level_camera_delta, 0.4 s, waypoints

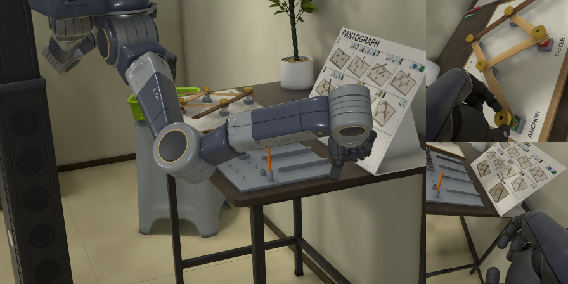R 203 495 1233, -8 95 30, 33 -26 91, 16, tips 18 25 107, 17 68 108, 6 43 74, -10 40 66, -22 39 60. L -186 558 2205, 3 100 0, -93 3 36, 9, tips 14 -31 124, 15 -65 125, 6 -45 63, -10 -43 56, -22 -42 51. Base. Camera 629, -2 33 94, 100 6 0

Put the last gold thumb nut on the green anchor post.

R500500500500500500501t500500500i500500500m500500500r500500499l500501500 L500502500500500500504t500505500i500495500m500500502r500501502l500501502 B500500500
